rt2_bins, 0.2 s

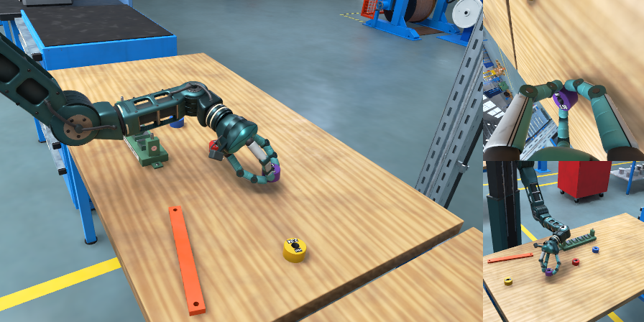R 518 -388 52, 19 -66 -73, 43 72 -54, 31, tips 0 -11 153, 10 6 153, -42 24 153. Base. Camera -137 -728 551, 72 45 -54, 56 -82 6

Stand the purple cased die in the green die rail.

0 133 141 137 130 82 108 228 128 128 128 127 128 127 128 128 128 128 128 128
